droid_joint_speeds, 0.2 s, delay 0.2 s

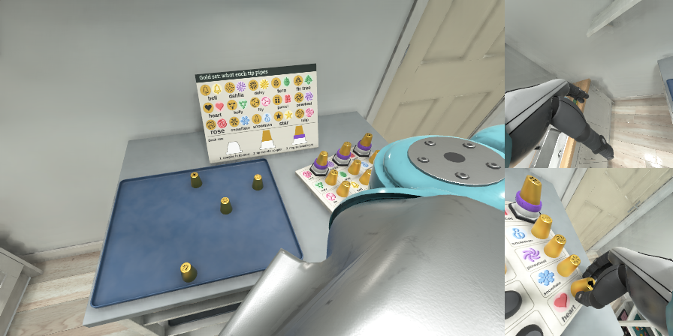R joints 84 136 -129 98 34 -34 102, -20 -722 869, 0 0 -100, -11 -99 0, 27, tips 15 24 124, 21 66 125, 4 66 126. L joints 124 25 -53 64 67 -116 31, 521 226 1426, 0 0 -100, -100 0 0, 96, tips 15 12 123, 21 -106 124, 4 -106 125. Torso joints 346. Base. Head -52 46. Camera 104 -63 1403, 43 -55 -72, -79 -62 0

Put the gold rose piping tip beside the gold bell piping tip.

[0.00, 0.00, 0.00, 0.00, 0.00, 0.00, 0.00, 0.47, 0.000, 0.008, 0.000, 0.000, 0.000, 0.000, 0.000, 0.000, 0.000, 0.00, 0.00, 0.00, 0.00, 0.00, 0.00, 0.00, 0.00, 0.000, 0.000, 0.000, 0.000, 0.000, 0.000, 0.000, 0.000, 0.000, 0.000, 0.000, 0.000, 0.00, 0.00, 0.00]
